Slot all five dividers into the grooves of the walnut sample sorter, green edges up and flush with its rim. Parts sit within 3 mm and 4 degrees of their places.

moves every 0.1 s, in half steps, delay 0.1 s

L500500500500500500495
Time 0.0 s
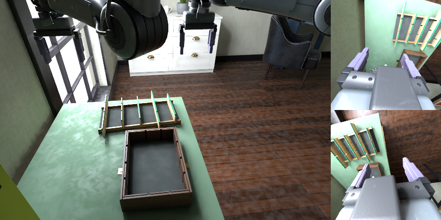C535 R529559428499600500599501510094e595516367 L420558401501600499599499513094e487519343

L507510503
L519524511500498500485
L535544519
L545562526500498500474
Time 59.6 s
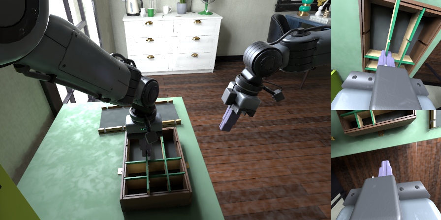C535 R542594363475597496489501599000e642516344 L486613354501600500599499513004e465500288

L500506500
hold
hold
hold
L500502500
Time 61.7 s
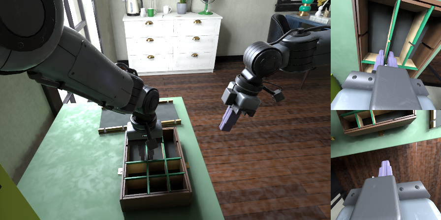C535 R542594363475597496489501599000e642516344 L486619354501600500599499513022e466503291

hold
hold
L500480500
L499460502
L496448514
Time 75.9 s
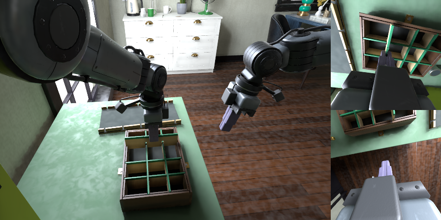C535 R542594363475597496489501599000e642516344 L490610368500600499513499401004e470506294

L500514500
L500512500
L500510500
L498508499
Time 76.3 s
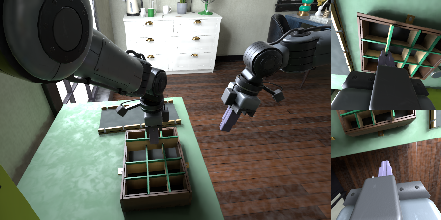C535 R542594363475597496489501599000e642516344 L490613368500600499513499401004e470507295

L498506499
L498506499
hold
hold
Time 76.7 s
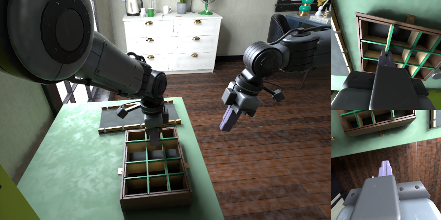C535 R542594363475597496489501599000e642516344 L490614368500600499513499401004e470507296

hold
L500502500e508502502
L500506500
L500512500
L500514500
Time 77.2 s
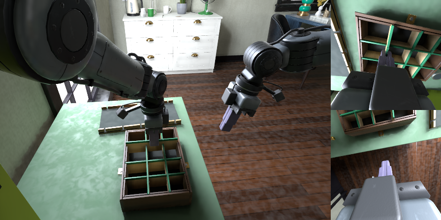C535 R542594363475597496489501599000e642516344 L490615368500600499513499401004e471507296

L500514500
L500514500
L500512500
L500508500
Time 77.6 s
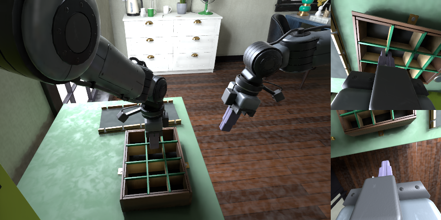C535 R542594363475597496489501599000e642516344 L490618368500600499513499401004e471508298

hold
hold
hold
L498504499500500500520
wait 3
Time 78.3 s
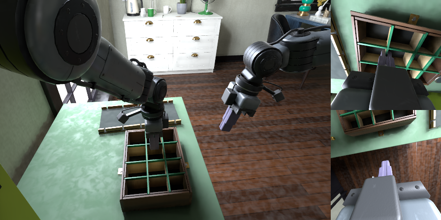C535 R542594363475597496489501599000e642516344 L490619368500600499513499401004e471509298

hold
L502500501
hold
hold
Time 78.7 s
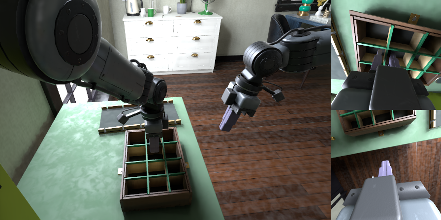C535 R542594363475597496489501599000e642516344 L490620367500600499513499401024e471509298

hold
R500500500500500500540 L500486500
R500500500500500500540 L498470499
R500500500500500500540 L498452499
R500500500500500500540 L500438500500500500523
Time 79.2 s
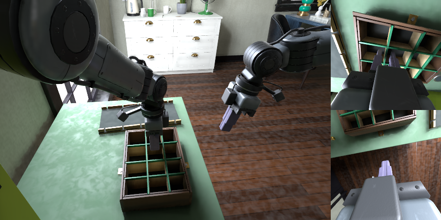C535 R542594363475597496489501599000e642516344 L490616368500600499513499401024e471508297

R500500500500500500540 L496426500e512482464
R500500500500500500540 L490418498500500500540
R500500500500500500540 L487414499498500499540
R500500500500500500538 L485416500498500499540
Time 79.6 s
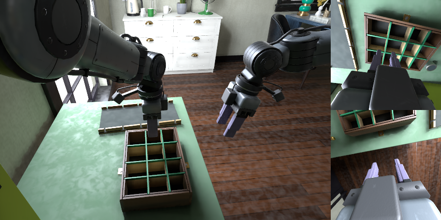C535 R542594363475597496489502599057e642516344 L489600367500600500513500401035e473504289

L485428500500500500540e582498476
L484444497499500502530
L486462496
L492476498
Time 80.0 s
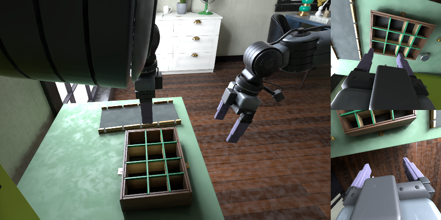C535 R542594363475597496489502599094e642516344 L486584367500600499513499401075e490503283

L496488500
hold
hold
hold
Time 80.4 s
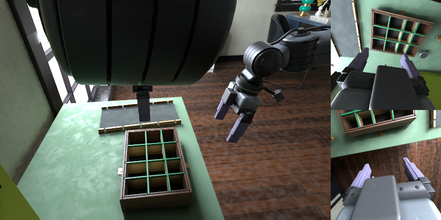C535 R542594363475597496489502599094e642516344 L485580367499600499513499401093e497503284

hold
hold
hold
hold
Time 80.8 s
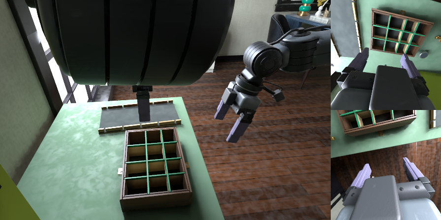C535 R542594363475597496489502599094e642516344 L485581367499600499513499401093e497503284

hold
hold
hold
hold
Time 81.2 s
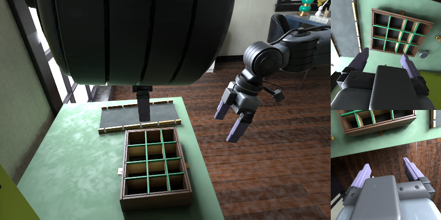C535 R542594363475597496489502599094e642516344 L485581367499600499513499401093e497503284

done
